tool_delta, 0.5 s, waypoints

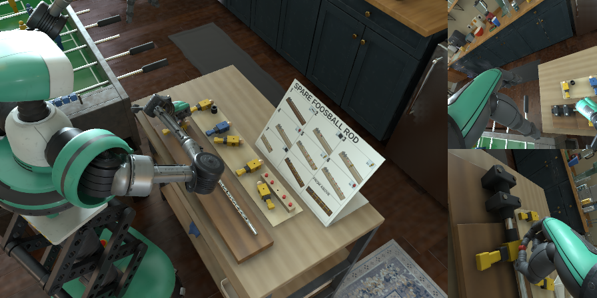R -163 1053 1010, 30 95 -5, 26 -3 97, 0, tips 17 35 105, 19 56 107, 6 45 63, -10 43 56, -22 42 51. L -254 620 1083, 0 100 0, -60 0 -80, 96, tips 15 12 123, 21 -106 124, 4 -106 125, -13 -107 122, -28 -104 102. Base. Camera 1890, 0 77 64, 100 0 0

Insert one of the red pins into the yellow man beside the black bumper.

R504499512501500500499t502510496i502489494m500500500r500500500l501500500 L500499500
